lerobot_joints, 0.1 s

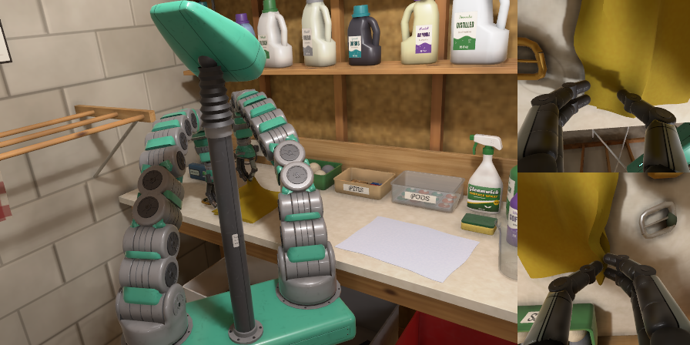R joints 16 16 -9 10 12 30 -37, 732 -243 77, 0 0 -100, 83 56 0, 0, tips 0 -10 147, 12 7 147, -12 6 147. L joints -32 15 5 14 -1 28 60, 621 -96 34, -11 -7 -99, -82 -56 13, 38, tips 0 28 146, 12 -27 146, -12 -27 146. Camera -921 160 701, 91 -25 -34, -30 -95 -10
{"right_j1.pos": 15.9, "right_j2.pos": 15.9, "right_j3.pos": -9.0, "right_j4.pos": 10.1, "right_j5.pos": 12.1, "right_j6.pos": 30.1, "right_j7.pos": -36.6, "right_grip.pos": 0, "right_thumb_x.pos": 0.0, "right_thumb_y.pos": -9.9, "right_thumb_z.pos": 146.5, "right_index_x.pos": 11.5, "right_index_y.pos": 7.5, "right_index_z.pos": 147.4, "right_middle_x.pos": -11.5, "right_middle_y.pos": 6.2, "right_middle_z.pos": 147.0, "left_j1.pos": -32.0, "left_j2.pos": 15.3, "left_j3.pos": 5.0, "left_j4.pos": 13.5, "left_j5.pos": -0.7, "left_j6.pos": 27.8, "left_j7.pos": 59.5, "left_grip.pos": 30, "left_thumb_x.pos": 0.0, "left_thumb_y.pos": 27.8, "left_thumb_z.pos": 145.7, "left_index_x.pos": 11.5, "left_index_y.pos": -26.9, "left_index_z.pos": 146.5, "left_middle_x.pos": -11.5, "left_middle_y.pos": -26.8, "left_middle_z.pos": 146.4}

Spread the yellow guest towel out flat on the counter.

{"right_j1.pos": 15.9, "right_j2.pos": 15.9, "right_j3.pos": -9.0, "right_j4.pos": 10.1, "right_j5.pos": 12.1, "right_j6.pos": 30.1, "right_j7.pos": -36.6, "right_grip.pos": 0, "right_thumb_x.pos": 0.0, "right_thumb_y.pos": 24.6, "right_thumb_z.pos": 124.0, "right_index_x.pos": 11.5, "right_index_y.pos": -20.3, "right_index_z.pos": 131.5, "right_middle_x.pos": -11.5, "right_middle_y.pos": -19.4, "right_middle_z.pos": 132.4, "left_j1.pos": -31.9, "left_j2.pos": 15.4, "left_j3.pos": 5.0, "left_j4.pos": 13.9, "left_j5.pos": -0.7, "left_j6.pos": 27.1, "left_j7.pos": 59.4, "left_grip.pos": 30, "left_thumb_x.pos": 0.0, "left_thumb_y.pos": 28.0, "left_thumb_z.pos": 145.7, "left_index_x.pos": 11.5, "left_index_y.pos": -27.1, "left_index_z.pos": 146.4, "left_middle_x.pos": -11.5, "left_middle_y.pos": -27.0, "left_middle_z.pos": 146.4}
